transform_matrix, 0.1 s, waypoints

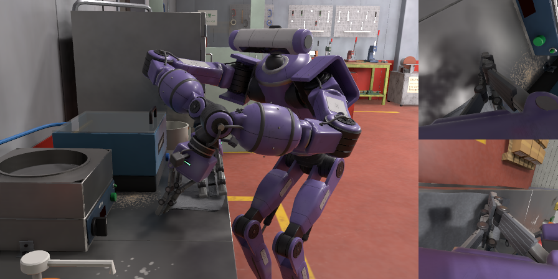R 636 168 22, 34 51 -79, 66 47 59, 0. L 792 160 23, 35 -35 -87, 35 -82 46, 0. Camera 1349 853 425, -69 -68 -25, -70 71 1
right matrix: -0.671 0.657 0.344 0.636 0.720 0.466 0.514 0.168 0.177 0.592 -0.786 0.022; gripper: 0.000
left matrix: 0.873 0.346 0.345 0.792 0.460 -0.818 -0.345 0.160 0.163 0.460 -0.873 0.023; gripper: 0.000

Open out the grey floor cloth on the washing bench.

right matrix: -0.669 0.663 0.338 0.624 0.721 0.466 0.514 0.171 0.183 0.587 -0.789 0.020
left matrix: 0.871 0.346 0.350 0.793 0.461 -0.820 -0.338 0.161 0.170 0.456 -0.874 0.018
